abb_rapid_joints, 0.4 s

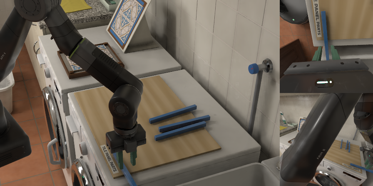R joints 52 48 78 0 54 -130, 345 -472 68, 0 0 -100, 98 -21 0, 30. Torso joints 490. Base. Camera -176 -1273 928, 49 69 -54, 81 -59 -1
MoveAbsJ [52.1,47.8,78.4,0.1,53.8,-129.9], vmax, fine, tool0;
g_MoveTo 29.9;
Set_torso [490.0];
Set_base [0.0,0.0,0.0];

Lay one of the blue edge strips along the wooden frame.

MoveAbsJ [51.9,48.0,78.7,0.1,53.3,-129.7], vmax, fine, tool0;
